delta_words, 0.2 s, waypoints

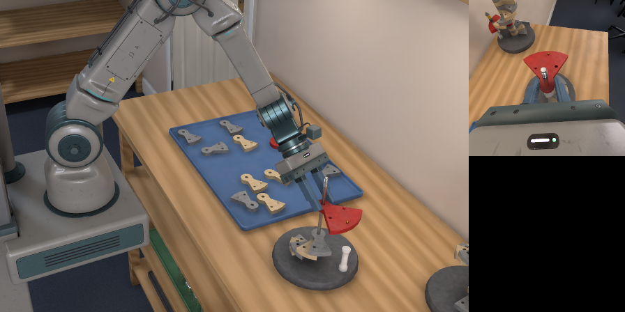R 221 853 1100, 48 71 -51, -73 0 -69, 31. Base. Camera 1024, 2 56 83, 100 -3 0

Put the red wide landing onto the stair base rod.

R down 24 near 1 tipaway 0 close 10 B500500500
